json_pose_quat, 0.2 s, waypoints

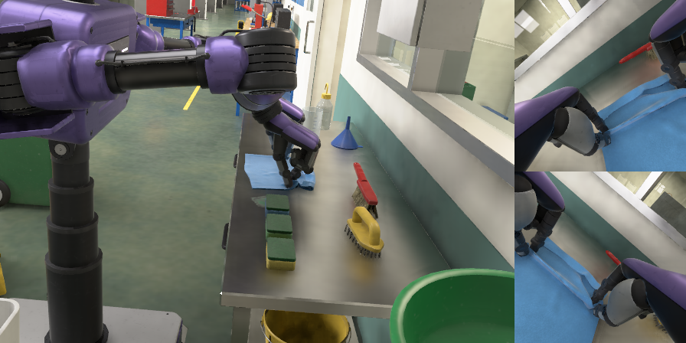R 681 92 887, 4 0 -100, 99 15 4, 0, tips 20 69 217, 43 85 219, 11 79 109, -18 75 98, -39 73 89. L 663 358 889, 3 0 -100, -99 -15 -3, 0, tips 29 -63 218, 35 -90 220, 11 -79 110, -18 -75 98, -39 -73 89. Camera 522 -1350 1462, 3 93 -36, 100 0 9
{"right": {"position": [0.681, 0.092, 0.887], "rotation": [0.012, 0.652, 0.758, 0.013], "gripper": 0.000, "thumb": [0.020, 0.069, 0.217], "index": [0.043, 0.085, 0.219], "middle": [0.011, 0.079, 0.109], "ring": [-0.018, 0.075, 0.098], "little": [-0.039, 0.073, 0.089]}, "left": {"position": [0.663, 0.358, 0.889], "rotation": [0.012, -0.759, 0.651, -0.011], "gripper": 0.000, "thumb": [0.029, -0.063, 0.218], "index": [0.035, -0.090, 0.220], "middle": [0.011, -0.079, 0.110], "ring": [-0.018, -0.075, 0.098], "little": [-0.039, -0.073, 0.089]}}

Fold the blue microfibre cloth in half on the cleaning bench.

{"right": {"position": [0.680, 0.093, 0.883], "rotation": [0.012, 0.651, 0.758, 0.011], "thumb": [0.029, 0.091, 0.209], "index": [0.034, 0.063, 0.209], "little": [-0.037, 0.072, 0.090]}, "left": {"position": [0.663, 0.359, 0.885], "rotation": [0.013, -0.759, 0.651, -0.011], "thumb": [0.029, -0.092, 0.208], "index": [0.034, -0.064, 0.210], "ring": [-0.017, -0.075, 0.097], "little": [-0.038, -0.074, 0.089]}}
